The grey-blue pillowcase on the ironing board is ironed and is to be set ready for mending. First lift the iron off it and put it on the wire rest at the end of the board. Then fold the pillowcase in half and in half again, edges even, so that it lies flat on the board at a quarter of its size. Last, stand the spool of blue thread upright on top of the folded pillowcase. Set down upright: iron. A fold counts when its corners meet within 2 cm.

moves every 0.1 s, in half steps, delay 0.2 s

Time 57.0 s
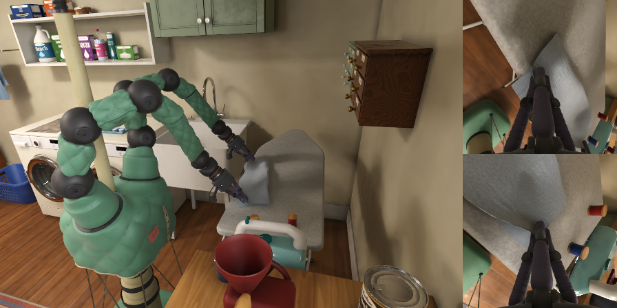C524 R505655490568572489571431489006e430539457 L519655583569572490571430489006e425544561

R498500494501498502510 L473500502501498502510
R502498495502498510508 L487498499502498510508
R510494494503500518527 L500494496504500520527
R515490494504500526500 L513490495504500526500
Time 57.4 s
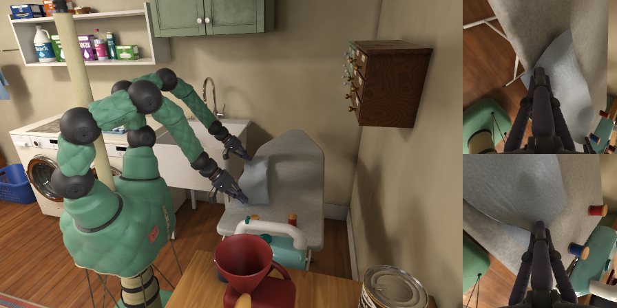C524 R504656490569572490571431490006e430539456 L514656583569572490571431490006e422544560

R517488495505500530500 L517488495505500530500e565460539
R516488496505500530532 L517488495505500530534e569460540
R514490497506500526500 L516490496505500528500
R509494496503500525500 L513490495503500525500
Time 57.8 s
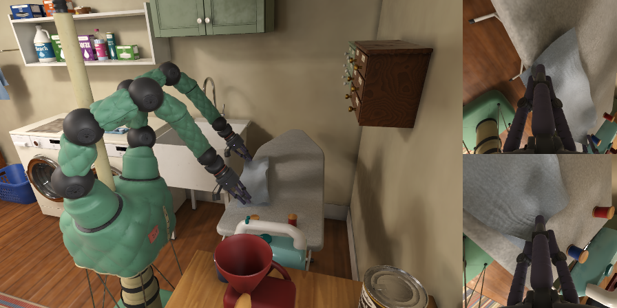C524 R507655489558581491580441489031e432537454 L515655583558581491580441489014e428537564

R512492497503500525500 L511492496504500522500
R507498497504500526500 L507496497505500524500
R505502496505500528500 L504502499506500528500
R501506497503500531500 L501504502508498531500
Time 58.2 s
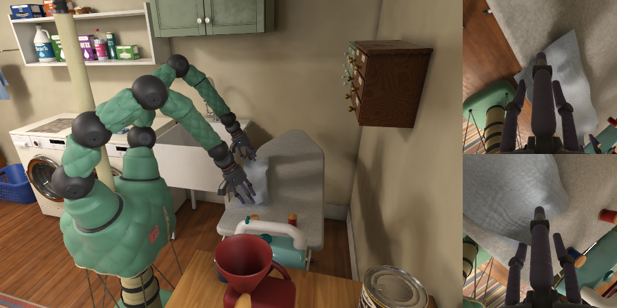C524 R510653489545589493588455488050e436535451 L519654582544589493588455487050e437530569

R501508497504500537500 L501506504510498537500
R499510498503500542500 L501506504510498541500
R500510500505500545500 L501508502511498545500
R498510501505500545500 L501508502510498543500
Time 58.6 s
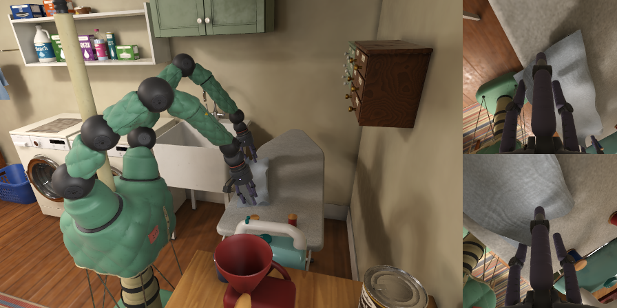C524 R511654488528596495595472486050e441537450 L519655582528596496595472486050e443531569

R498508501505500539500 L500506500510498537500
R496506501505500528500 L499504498506500528500
R497506499502500516500 L497504499504500516500
R495506498500500506509 L496506500503500507509
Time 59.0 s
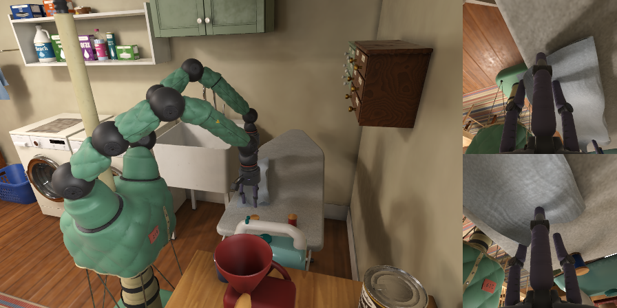C524 R512657488501600497599498486050e448545451 L520657582502600502599498486050e452536567

R493506494 L495504504501500502500
R490508491500500500518 L492506507500500500518
R489508487 L492506512
R489506487500500500510 L490508513502500499527
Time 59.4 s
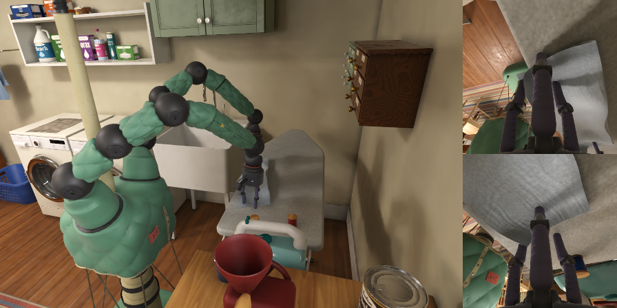C524 R512657488494600498599505486054e450548451 L520657582495600504599506486050e456539567

R487506488 L492508512
R489506487500500500510 L493506509502500499513
R486506486498500501500 L491506510
R489506487498500501511 L491506510500500500510
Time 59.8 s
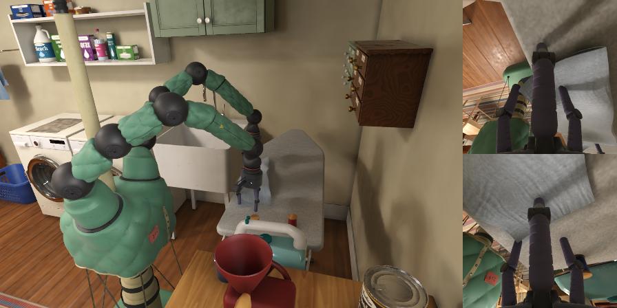C524 R510658487495600498599505486077e450547450 L519658585495600504599505486078e455539568

R486506486 L492504512
R489504489 L491502510
L492500507
R493502494
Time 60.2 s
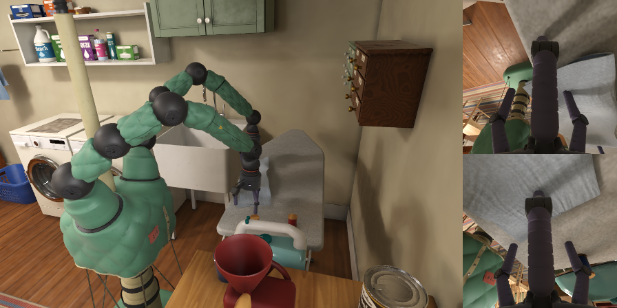C524 R509659485494600498599505486096e449547449 L519660586495600503599505486095e455540569

hold
hold
hold
hold
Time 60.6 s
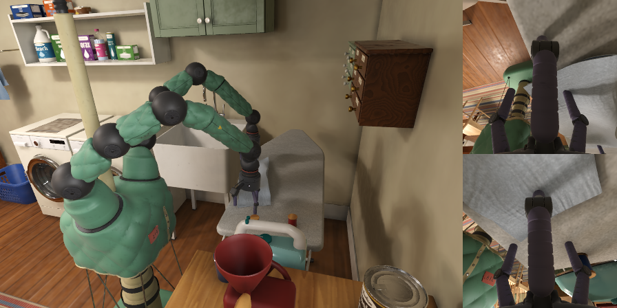C524 R508660484495600498599505486096e449546448 L518660587496600503599505486095e455540569

R494500491
R495500487
R493500483
R493500483
R494500485
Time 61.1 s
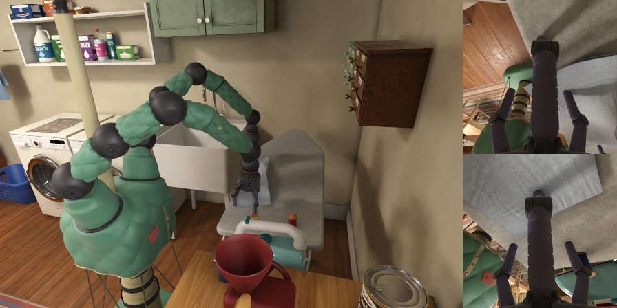C524 R508660483495600498599505486096e449546447 L518660587496600503599505486095e455540569

hold
hold
hold
hold
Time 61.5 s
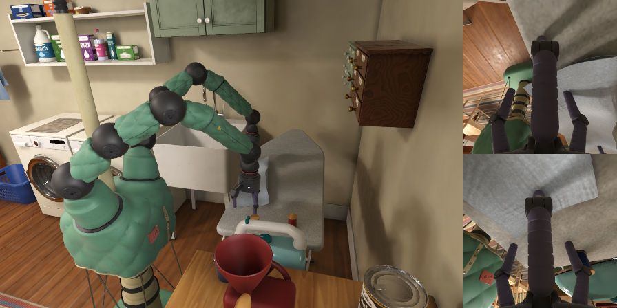C524 R508660481495600498599505486096e449546446 L518660587496600503599505486095e455540569

hold
R495478498 L497490497
R495456498 L494482496502500499500
R494432496 L493478492500500489500
R491422493499500498497 L490482487498500477500
R481422484500502500500 L488490481493500466500
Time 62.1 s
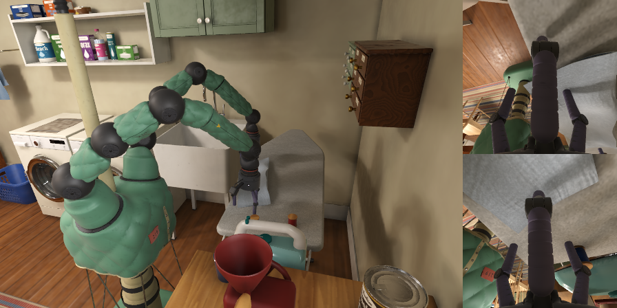C524 R508656481494600498599505486095e448544446 L518659587496600503599505486095e454539569

R471424475499504498491 L487494477493500460497
R451432457500510500500 L486492475491500456500
R435440444501512497493 L485492474491500456496
R432454443501514497500 L488492479492500464500
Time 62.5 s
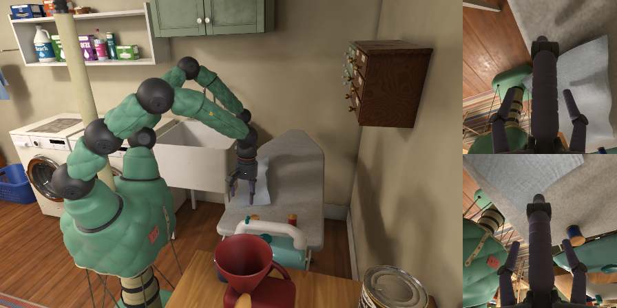C524 R505643478495600498599505485086e442536443 L517657584515599500598485486095e447534569

R442466452499510498500 L490494485495500472500
R452478461500508500500 L492494490496500478500
R458482463500508500500 L492498490496500480500
R457480461500508500494 L491498493496500480500
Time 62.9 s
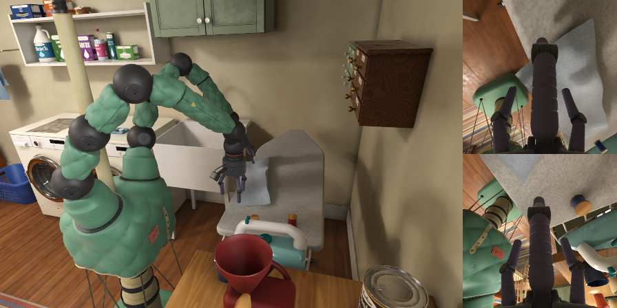C524 R494635469496600498597503478079e431526435 L515656581536593496593464487091e440529569

R454478460500508500500 L491500493496500480500
R454478460499508498500 L493502492496500478500
R454478460499508498500 L493506492498500477500
R450476455499508498493 L492510490497500475500e466560473
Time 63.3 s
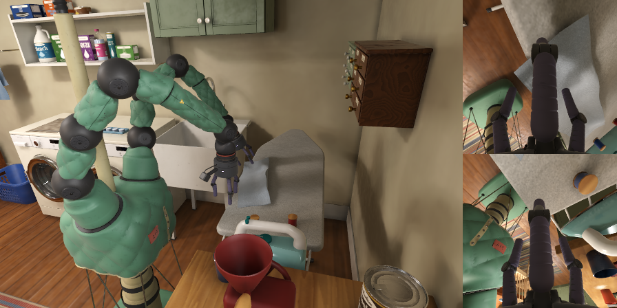C524 R487632463497600499596503473073e425521429 L514657580546589495588454488091e435530568

R442474450500510500500 L492516490495502472500e466568473
R435472444500512500493 L492518490496502467500e465574471
R426466437499514498500 L495516493496500467500
R418462427501514497493 L497512493497500469500
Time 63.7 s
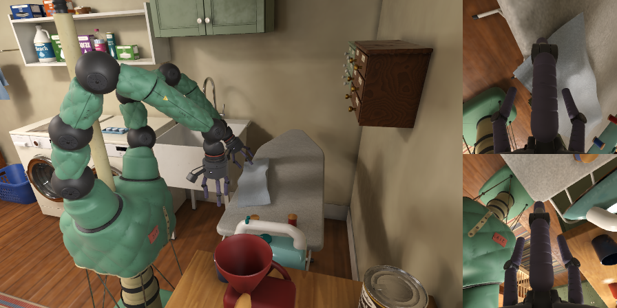C524 R479628455498600499595502468064e416516424 L514659579559581492580441489091e427539562

R412460423501516497500 L506510493498500477500e500548496
R412460423499516498497 L514508492e518532508
R423466434499514498500 L523504493e530516516
R441474448499510498500 L526500494499500498494
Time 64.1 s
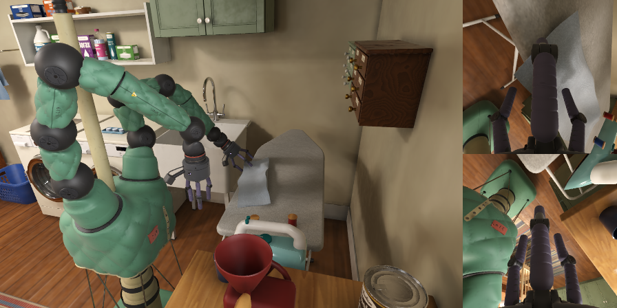C524 R465622443499600500591500459051e400511415 L514661578571569491569428490091e421549557

R462484468500506500500 L519488495
L511478496500500500488
L503468497501500502500
R497498497 L495464498501500504476
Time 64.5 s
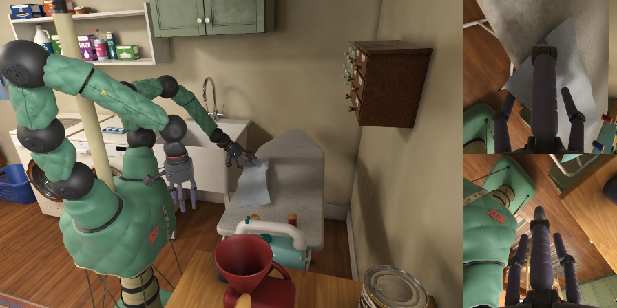C524 R456618435501600500589499454050e385509410 L519661577572569491568427490081e424551558

L487462499501500504500
L485462500501500504460
L487466501501500504460
L490478502502500506460
